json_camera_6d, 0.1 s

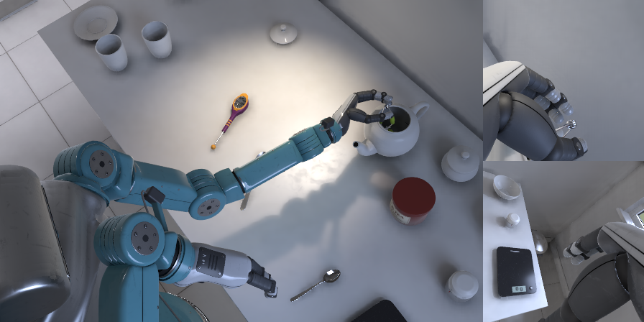R -15 186 834, 11 47 88, 98 9 -16, 96, tips 15 -12 123, 21 106 124, 4 106 125. L 357 -131 1320, 99 1 -15, -9 82 -57, 31, tips 15 -24 124, 21 -70 125, 4 -70 125. Camera 2059, -11 -47 -88
{"right": {"position": [-0.015, 0.186, 0.834], "rotation": [0.152, -0.880, 0.449, 0.983, 0.086, -0.165], "gripper": 0.096, "thumb": [0.015, -0.012, 0.123], "index": [0.021, 0.106, 0.124], "middle": [0.004, 0.106, 0.125]}, "left": {"position": [0.357, -0.131, 1.320], "rotation": [-0.111, -0.577, -0.809, -0.095, 0.817, -0.569], "gripper": 0.031, "thumb": [0.015, -0.024, 0.124], "index": [0.021, -0.070, 0.125], "middle": [0.004, -0.070, 0.125]}}

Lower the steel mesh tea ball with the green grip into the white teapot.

{"right": {"position": [-0.015, 0.186, 0.834], "rotation": [0.152, -0.880, 0.449, 0.983, 0.086, -0.165], "gripper": 0.096, "thumb": [0.015, -0.012, 0.123], "index": [0.021, 0.106, 0.124], "middle": [0.004, 0.106, 0.125]}, "left": {"position": [0.353, -0.132, 1.321], "rotation": [-0.111, -0.576, -0.809, -0.095, 0.817, -0.569], "gripper": 0.033, "thumb": [0.015, -0.021, 0.124], "index": [0.021, -0.073, 0.125], "middle": [0.004, -0.073, 0.125]}}
